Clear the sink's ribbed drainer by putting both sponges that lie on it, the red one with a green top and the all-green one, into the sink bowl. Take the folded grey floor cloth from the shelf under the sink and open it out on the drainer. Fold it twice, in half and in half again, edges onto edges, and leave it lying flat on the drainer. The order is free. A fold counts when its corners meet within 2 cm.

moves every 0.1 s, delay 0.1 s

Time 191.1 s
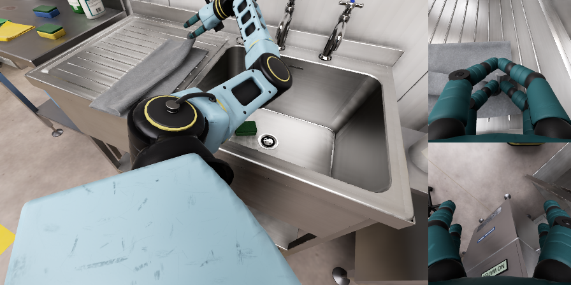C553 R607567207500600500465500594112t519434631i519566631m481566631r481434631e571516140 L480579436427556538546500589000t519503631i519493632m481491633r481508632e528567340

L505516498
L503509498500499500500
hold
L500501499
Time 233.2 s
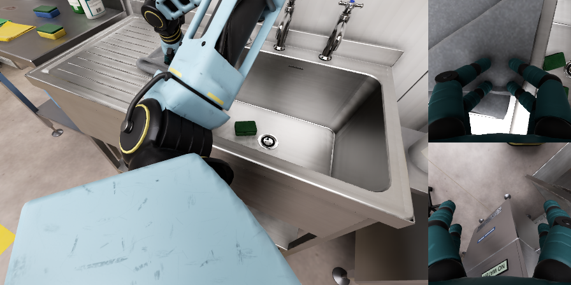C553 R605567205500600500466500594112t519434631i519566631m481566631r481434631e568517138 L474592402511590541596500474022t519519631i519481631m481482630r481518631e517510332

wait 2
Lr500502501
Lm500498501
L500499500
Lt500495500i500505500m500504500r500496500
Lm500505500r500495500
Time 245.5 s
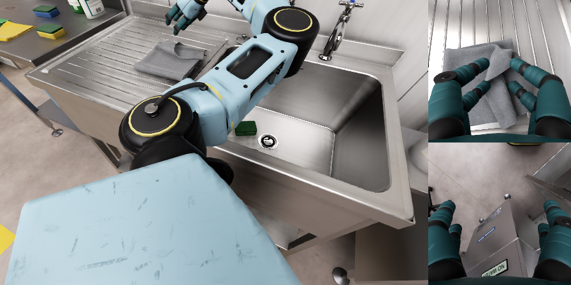C553 R605567204500600500466500594112t519434631i519566631m481566631r481434631e568517137 L468570426439571536550500586025t519521632i519479631m481479631r481521631e531543337

L501512494498483496500t500496499i500505499m500504499r500496499
L502518492498476494500t500502501i500499501m500499501r500501501
L502521490498470493500t500504501
L502522490498468493500i500496501
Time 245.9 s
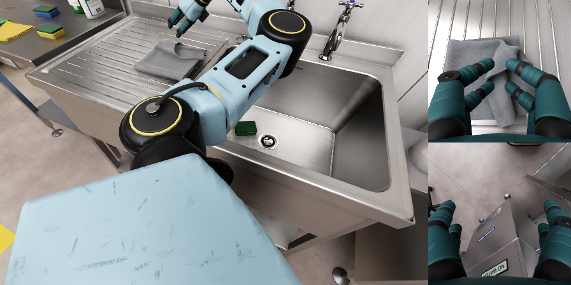C553 R605567204500600500466500594112t519434631i519566631m481566631r481434631e568517138 L469574424437574523534499594017t519517631i519484631m481483630r481517630e527546341

L502519491498473494500
L501514493498479495500
L501508494
L500503496500494498500
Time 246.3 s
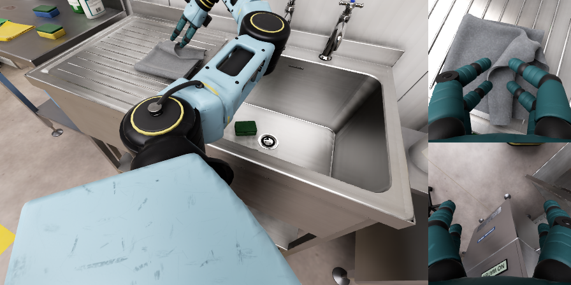C553 R607567207500600500465500594112t519434631i519566631m481566631r481434631e571516140 L470580423437578503505500600021t519519631i519481631m481482631r481518631e521547348

hold
hold
hold
hold
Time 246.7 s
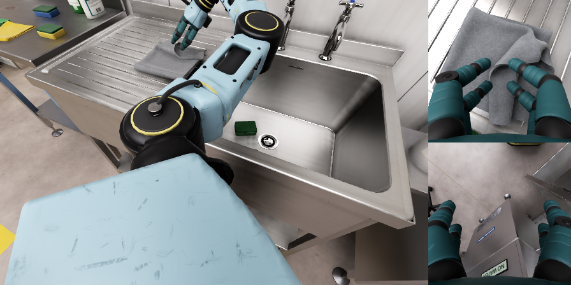C553 R607567207500600500465500594112t519434631i519566631m481566631r481434631e571516140 L470581422438579501502500600021t519519631i519481631m481482631r481518631e521547348

L499501499m500499500r500501500
L499503499
L499505499m500499500
L499506499
L499507500
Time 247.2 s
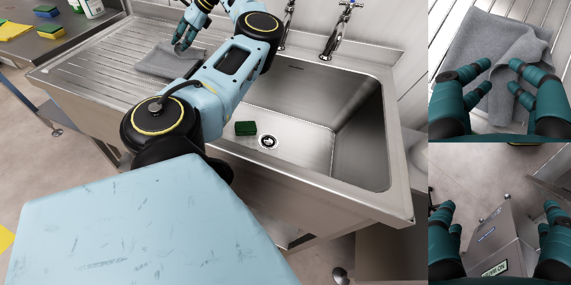C553 R607567207500600500465500594112t519434631i519566631m481566631r481434631e571516140 L470582423438579501502500600022t519519631i519481631m481481631r481519631e521548348

L500507500
L500507500
L500507499
L499507499
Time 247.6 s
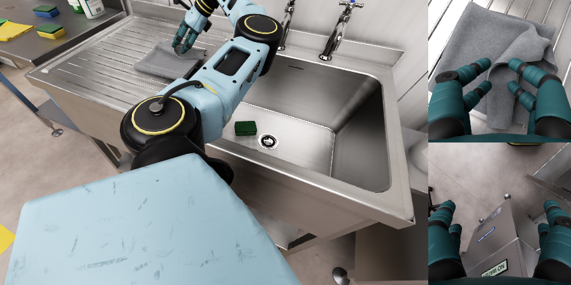C553 R607567207500600500465500594112t519434631i519566631m481566631r481434631e571516140 L470585423438579501502500600022t519519631i519481631m481481631r481519631e520549348

L499507499
L499507499
L499507499
L500507499
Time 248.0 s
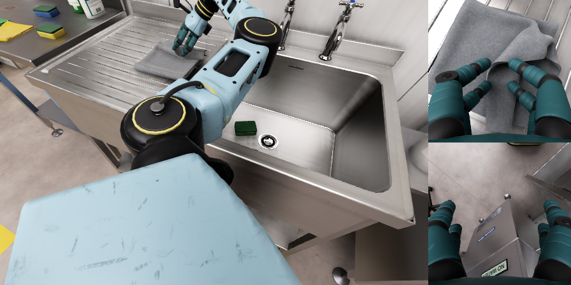C553 R607567207500600500465500594112t519434631i519566631m481566631r481434631e571516140 L470587423438579501502500600022t519519631i519481631m481481631r481519631e521550348

L500507499
L500507499
L499506499
L499506499
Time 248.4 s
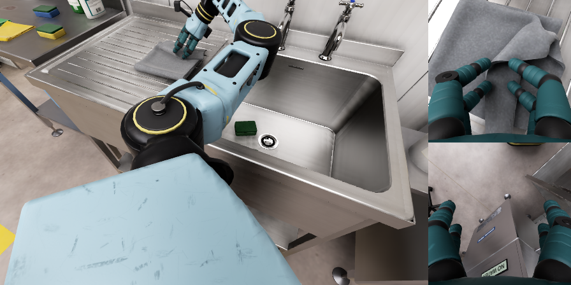C553 R607567207500600500465500594112t519434631i519566631m481566631r481434631e571516140 L470590423438579501502500600022t519519631i519481631m481481631r481519631e521551348

L499506499
L499507499
L499507499
L500508499
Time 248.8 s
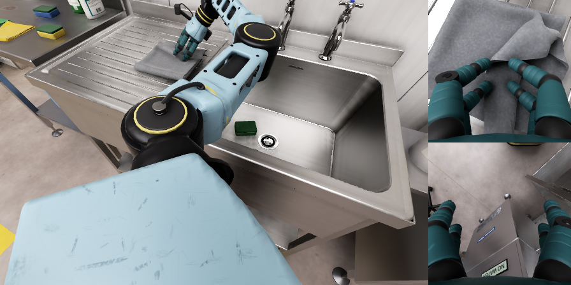C553 R605567204500600500466500594112t519434631i519566631m481566631r481434631e568517137 L470592421438579502503500600022t519519631i519481631m481481631r481519631e520552346

L499498499
Lm500499500r500501500
hold
hold
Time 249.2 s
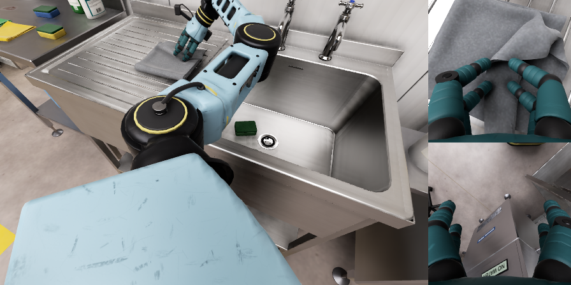C553 R605567205500600500466500594112t519434631i519566631m481566631r481434631e568517138 L470592422438579502503500600022t519519631i519481631m481481631r481519631e520552346

Lm500499500
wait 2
L500499499
Lt500495500i500505500m500504501r500496501
Lr500496500
Lt500495500i500505500m500505500r500495500
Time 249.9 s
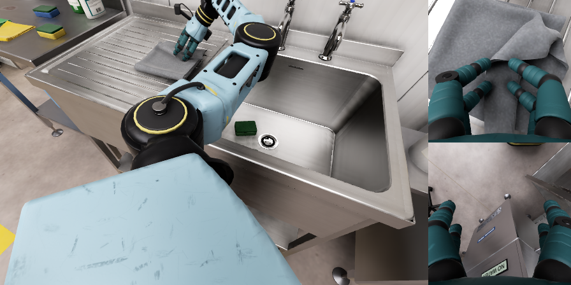C553 R605567204500600500466500594112t519434631i519566631m481566631r481434631e568517138 L470591421438579502503500600017t519517631i519483631m481482631r481518631e520552346

Lt500495500i500505500m500506500r500494500
Lt500495500i500505500m500507500
Lt500495500i500505500r500494500
Lt500494500i500505500m500507499r500493499
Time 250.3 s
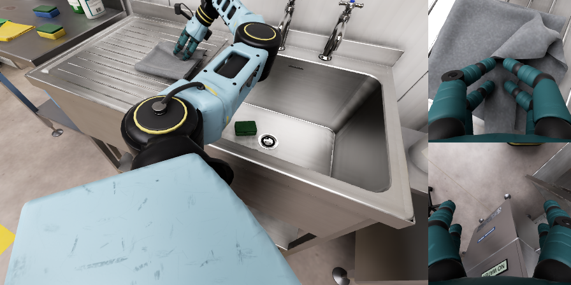C553 R605567204500600500466500594112t519434631i519566631m481566631r481434631e568517138 L470591421438579502503500600005t519510631i519489631m481487632r481514632e520552346

Lt500495500i500505500m500508499r500493499
Lt500494500i500505500m500508499r500493499
Lt500494500i500506500m500504499r500495499
Li500507499m500503498r500497498
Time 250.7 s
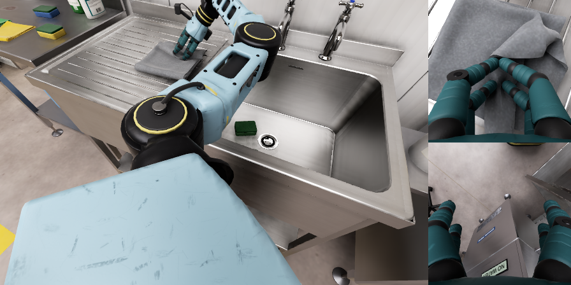C553 R605567204500600500466500594112t519434631i519566631m481566631r481434631e568517138 L470591421438579502503500600000t519505632i519492632m481489633r481512633e520552346

Lt500496498i500505498m500508497r500494498
Lt500491496i500513494m500516494r500486495
Lt500486493i500520489m500523490r500479491
L499498499t500484491i500523487m500524488r500476488
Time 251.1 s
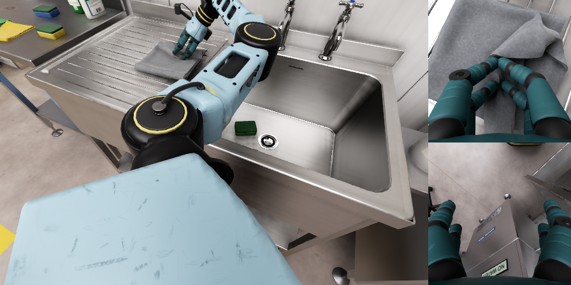C553 R605567204500600500466500594112t519434631i519566631m481566631r481434631e568517138 L470591421438579502503500600000t519504632i519493633m481492632r481510632e520552346

L499491499
L499484499
L500479499500499499500
L500479499
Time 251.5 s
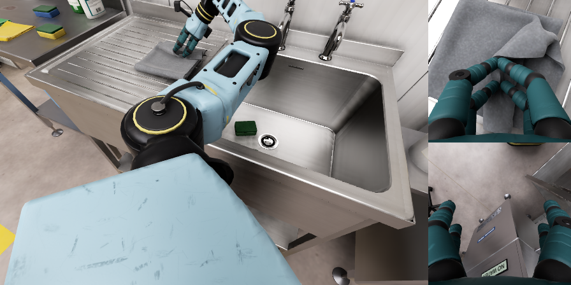C553 R607567207500600500465500594112t519434631i519566631m481566631r481434631e571516140 L470587423439579501502500600000t519503632i519493632m481492632r481509632e521550348

L500484499
L499491499500500500500
hold
hold
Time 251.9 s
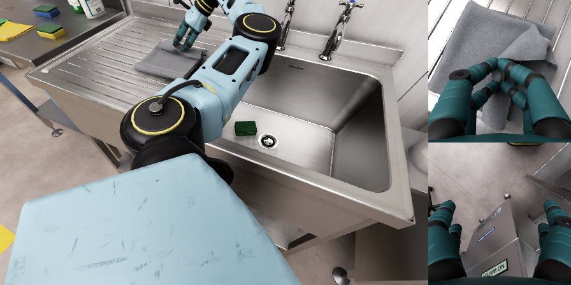C553 R605567204500600500466500594112t519434631i519566631m481566631r481434631e568517137 L470584421439579501502500600000t519503632i519493632m481492632r481509632e519548346

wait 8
L500496501500502502500
L501492504500505504500
L502484509499510507500
L503479513499514510500
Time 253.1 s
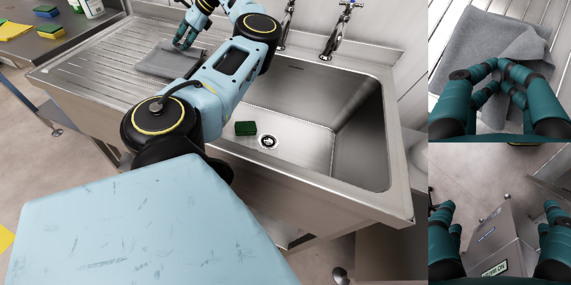C553 R607567207500600500465500594112t519434631i519566631m481566631r481434631e571516140 L470582424436577503505501600000t519503632i519493632m481493632r481509632e520548348

L504479517499518513500
L505485520499519514500
L506498522499519514500
L505510523499518514500
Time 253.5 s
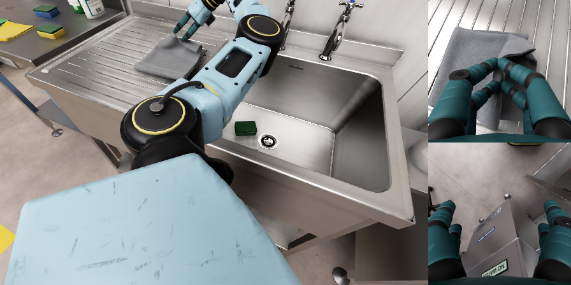C553 R605567204500600500466500594112t519434631i519566631m481566631r481434631e568517137 L471577429428568515525504597000t519503632i519493632m481493632r481509632e520550345

L505520522499516512500
L505524520499514510500
L503521515500511507500
L502516511500508505500
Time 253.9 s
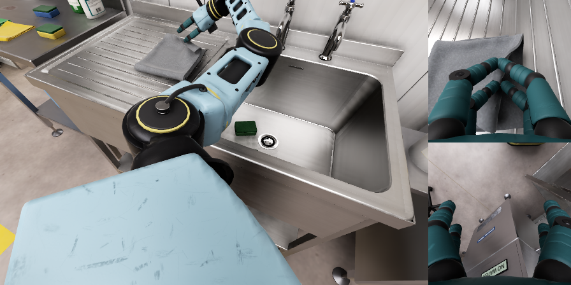C553 R607567207500600500465500594112t519434631i519566631m481566631r481434631e571516140 L473583438423559525538510592000t519503632i519493632m481493632r481509632e521556348

L501508506500505503500
hold
L500501500
hold
